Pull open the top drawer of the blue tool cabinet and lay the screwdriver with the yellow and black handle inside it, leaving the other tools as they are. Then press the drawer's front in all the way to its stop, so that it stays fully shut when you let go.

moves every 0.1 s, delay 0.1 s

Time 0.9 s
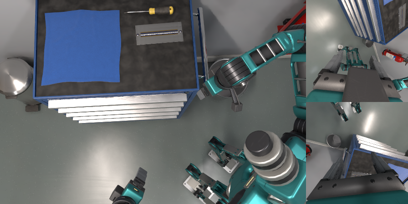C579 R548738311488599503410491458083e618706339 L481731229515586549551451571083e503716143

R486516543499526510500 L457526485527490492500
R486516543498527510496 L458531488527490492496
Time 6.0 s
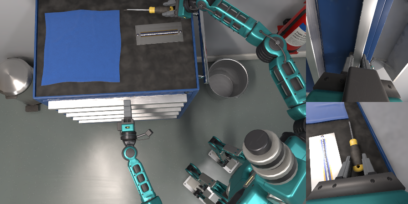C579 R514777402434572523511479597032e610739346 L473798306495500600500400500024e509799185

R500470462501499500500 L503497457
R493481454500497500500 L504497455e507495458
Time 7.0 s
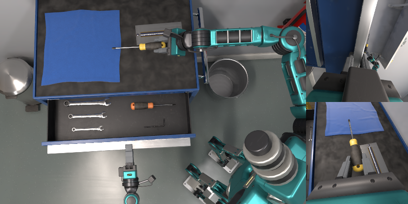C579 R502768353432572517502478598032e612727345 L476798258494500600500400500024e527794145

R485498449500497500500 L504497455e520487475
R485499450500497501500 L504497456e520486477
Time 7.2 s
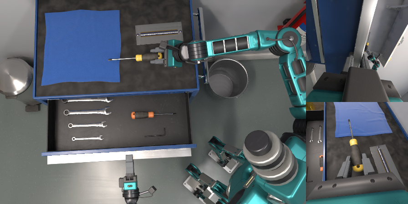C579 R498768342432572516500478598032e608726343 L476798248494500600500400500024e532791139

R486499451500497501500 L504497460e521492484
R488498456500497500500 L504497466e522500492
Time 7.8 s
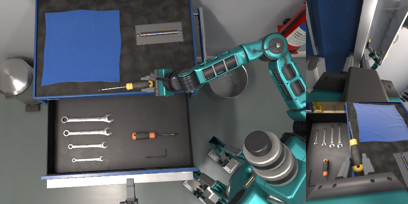C579 R491768317431571512495478597032e597724338 L477798229494500600500400500024e542790134

hold
hold
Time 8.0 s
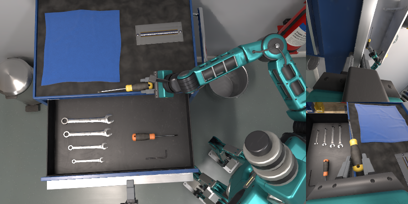C579 R491768317431571512495478597032e597724338 L477798228494500600500400500024e542790134

hold
hold
R502498500
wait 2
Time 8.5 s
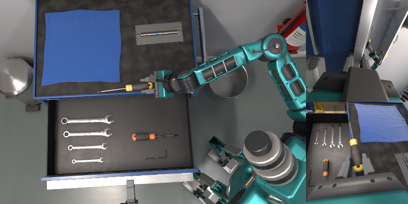C579 R491768317431571512495478597032e598724338 L477798228494500600500400500024e542790134

hold
R503499494500503500500
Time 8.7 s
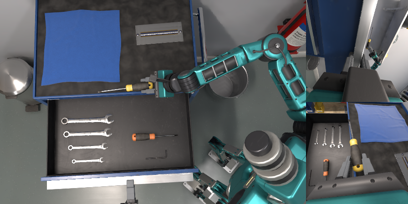C579 R491767317431571512495478597032e598724338 L477798228494500600500400500024e542790134

R506500487499506500500
R509502479498509501500
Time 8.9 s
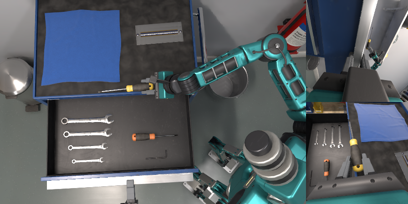C579 R492768314432572515499479598032e597723337 L477798228494500600500400500024e542790134

R511506474498512501500
R512513470497514501500e483497488
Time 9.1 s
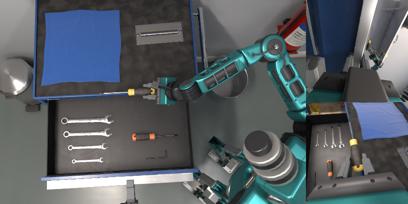C579 R495770307433571521511481598032e594722336 L477798228494500600500400500024e542790134

R512519470497515500500e481500487
R510526476498511500500e482507489
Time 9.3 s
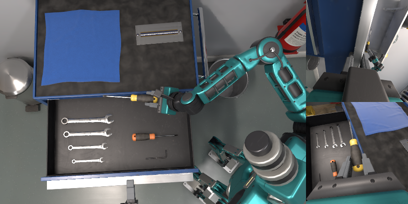C579 R497774301436572527521483596032e590722333 L477798228494500600500400500024e542790134

R508534482498506500500e485514492
R506542488
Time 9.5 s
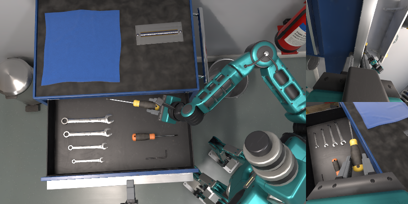C579 R499783298437572528524484596032e587725331 L477798228494500600500400500024e542790134

R504547492
R502548497
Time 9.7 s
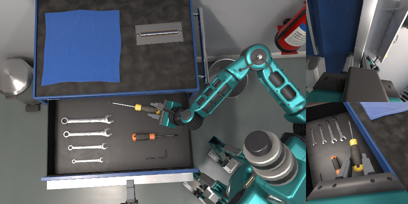C579 R499794296437572528524484596032e585731331 L477798228494500600500400500024e542790134

R500548500
R501546500e493526496
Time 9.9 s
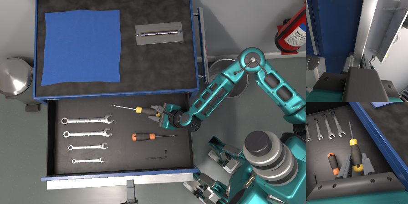C579 R499802296437573528524484596032e583738330 L477798228494500600500400500024e542790134

R502541500
R501531500
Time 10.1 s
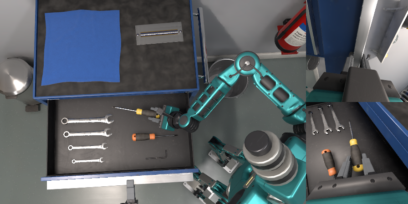C579 R499813297437573528524484596032e582743329 L477798228494500600500400500024e542790134

R501522499
R501512499
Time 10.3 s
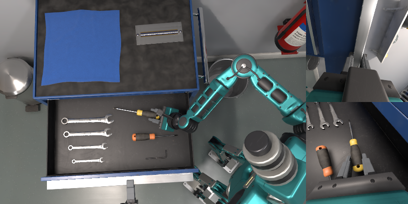C579 R499817296437573528524484596032e582747329 L477798228494500600500400500024e542790134

R501505500
hold
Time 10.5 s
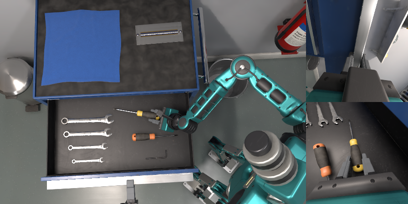C579 R499818296437572528524484596032e582748328 L477798228494500600500400500024e542790134

R501500500
hold
hold
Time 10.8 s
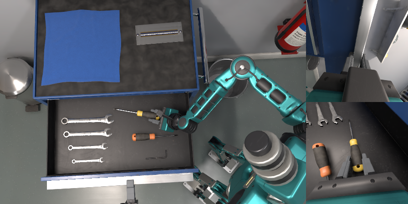C579 R499818296437573528524484596032e582748328 L477798228494500600500400500024e542790134

R501499500500500500519
hold
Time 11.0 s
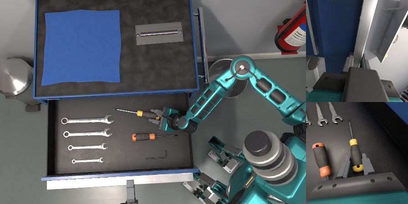C579 R499818296437573528524484596034e582748328 L477798228494500600500400500024e542790134

hold
hold
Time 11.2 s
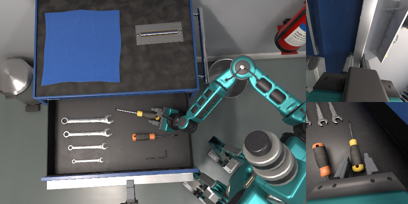C579 R499818296437573528524484596051e582748328 L477798228494500600500400500024e542790134

R501498500
R501491499
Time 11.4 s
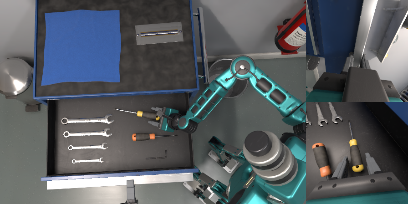C579 R499818296437573528524484596051e582748329 L477798228494500600500400500024e542790134

R502482499
R504470497e502480503
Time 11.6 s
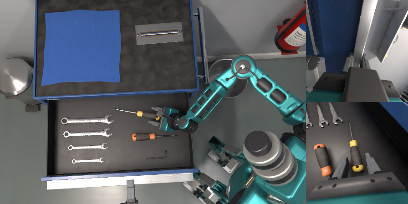C579 R500814296437573528524484596051e582746329 L477798228494500600500400500024e542790134

R506459496e503472504 Le500496500
R508454496e506471505
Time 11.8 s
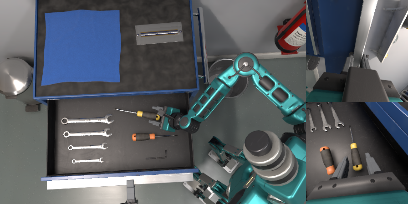C579 R501806295437572528524484596051e583740330 L477798228495500600501400500024e542789134

R511454496e508472505
R512452496e509469503
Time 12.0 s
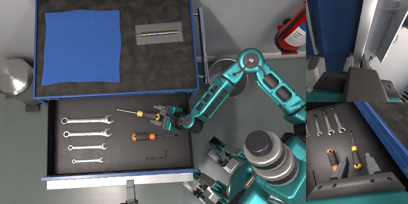C579 R503795294437572528524484596051e585733331 L477798228495500600501400500024e542789134

R513452495
R513454496
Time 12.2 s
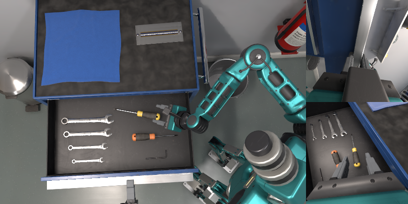C579 R506785293437572528524484596051e588727332 L477798228495500600500400500024e542790134

R512458497
R510468498
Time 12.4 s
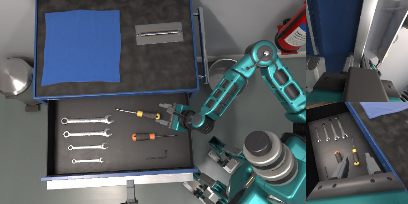C579 R508776293437572528524484596051e590722333 L477798228495500600500400500024e542790134

R507478498
R504489499
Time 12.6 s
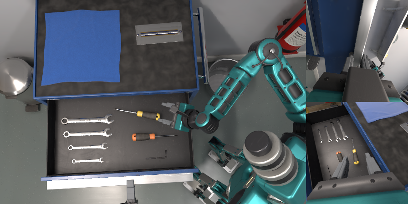C579 R510771292437573528524484596051e592719333 L477798228495500600500400500024e542790134

hold
hold
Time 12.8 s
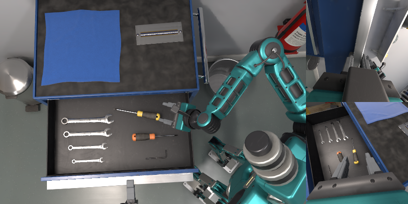C579 R510770292437573528524484596051e592719333 L477798228495500600500400500024e542790134

R500499500
hold
L501498503
L501498508
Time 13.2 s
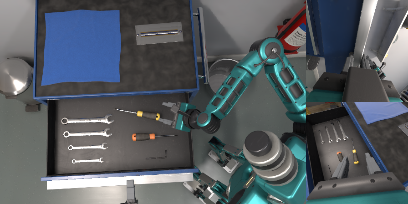C579 R510770292437573528524484596051e592719333 L477798228495500600500400500024e542790134

L500498518
L500498529
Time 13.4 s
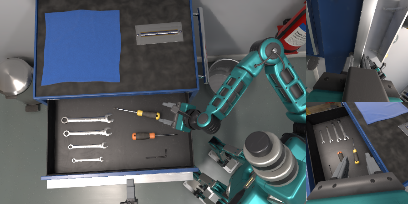C579 R510769292437573528524484596051e592719333 L477798233495500600500400500024e540790135

L499498538
L499498545
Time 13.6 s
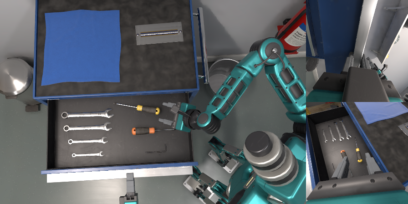C579 R510770292437573528524484596051e592719333 L477798239495500600500400500024e537792138

L498498548
L498498549
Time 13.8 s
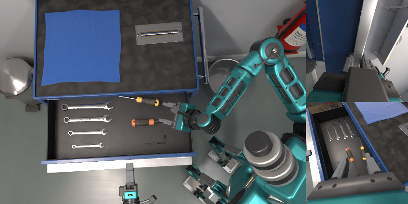C579 R510770292437573528524484596051e592719333 L476798252495500600500400500024e531794143

L498498548
L498498548
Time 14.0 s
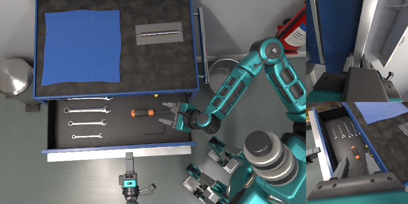C579 R510770292437573528524484596051e592719333 L476798260495500600500400500024e526796149

L498497548
L498497547
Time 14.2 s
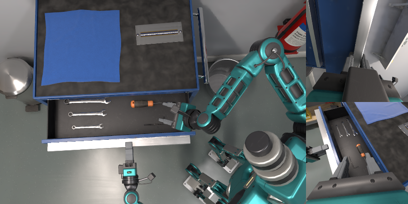C579 R510770292437573528524484596051e592719333 L475798271495500600500400500024e521798156

L498497548e478502535
L498497549
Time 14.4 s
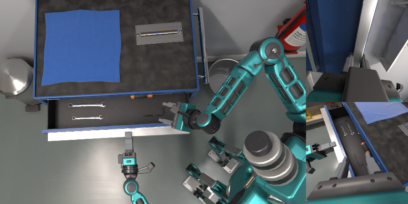C579 R510769292437573528524484596051e592719333 L475798281495500600500400500024e517799164

L497497548
L498496546
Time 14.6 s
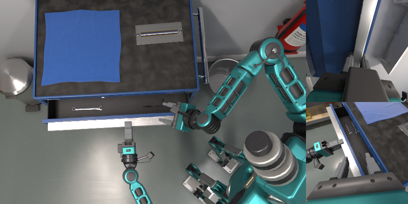C579 R510770292437573528524484596051e592719333 L474798294495500600500400500024e513799173

L498496540
L498497532
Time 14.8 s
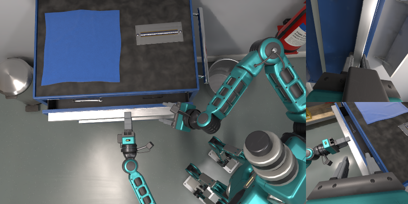C579 R510770292437573528524484596051e592719333 L474798301495500600500400500024e511800181

L499497523
L499497516
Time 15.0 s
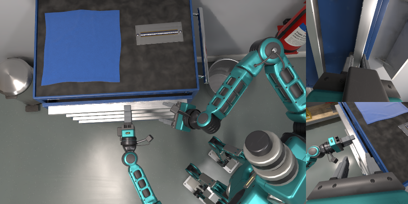C579 R510770292437573528524484596051e592719333 L473798306495500600500400500024e511800186

L499497511
L499497508
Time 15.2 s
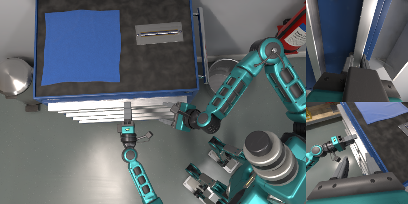C579 R510770292437573528524484596051e592719333 L473798309495500600500400500024e510800188

L500497506
L500497504
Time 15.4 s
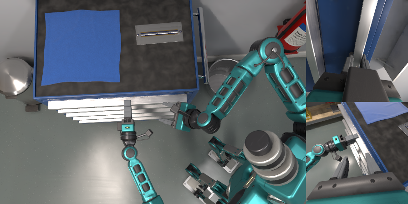C579 R510770292437573528524484596051e592719333 L473798310495500600500400500024e510800190

L500498504
L500498505
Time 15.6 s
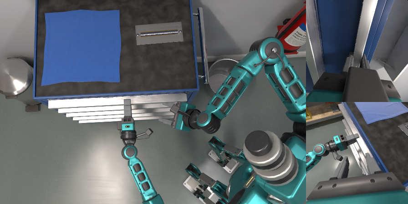C579 R510770292437573528524484596051e592719333 L473798310495500600500400500024e510800190

L500498506
hold
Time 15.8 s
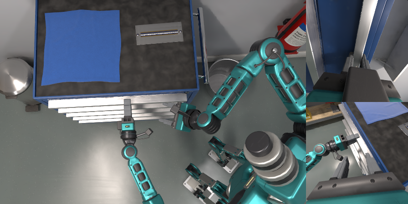C579 R510769292437573528524484596051e592719333 L473798310495500600500400500024e510800190

hold
L500498505500500500523
hold
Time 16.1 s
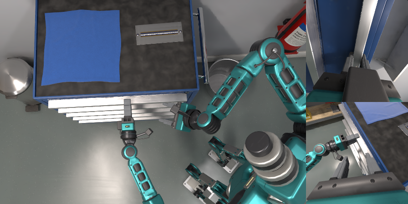C579 R510770292437573528524484596051e592719333 L473798310495500600500400500024e510800190

L500498504
L501503500
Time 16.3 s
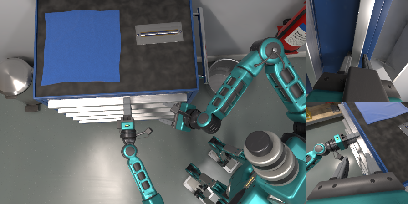C579 R510769292437572528524484596051e592719333 L473797311495499600501400499043e510799191

L500504498
L500503496
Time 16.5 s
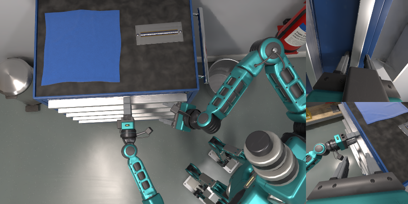C579 R510770292437573528524484596051e592719333 L473797311495500600501400500047e510799191

L501501491
R500500500 L501500484
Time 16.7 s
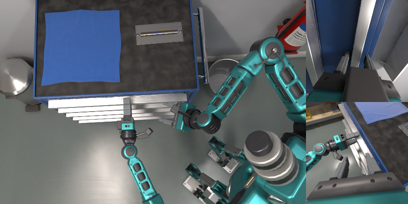C579 R510770292437573528524484596051e592719333 L473798309495500600501400500047e510799189

L502499473
L502498464e502497464
